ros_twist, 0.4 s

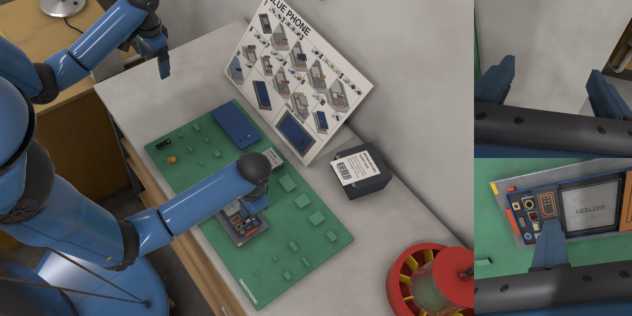R 466 -272 45, 0 -1 -100, 7 100 -1, 0. L 519 216 132, 1 0 -100, 0 100 0, 94. Base. Camera 125 -563 1069, 35 36 -86, 78 -63 6

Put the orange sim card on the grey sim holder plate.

right_twist: {linear: {x: -0.005, y: 0.028, z: 0.032}, angular: {x: 0.02, y: -0.04, z: 0.28}}
right_gripper: {position: 0.020}
left_twist: {linear: {x: 0.000, y: 0.000, z: 0.000}, angular: {x: 0.00, y: 0.00, z: 0.00}}
left_gripper: {position: 0.094}
cmd_vel: {linear: {x: 0.000, y: 0.000}, angular: {z: 0.000}}
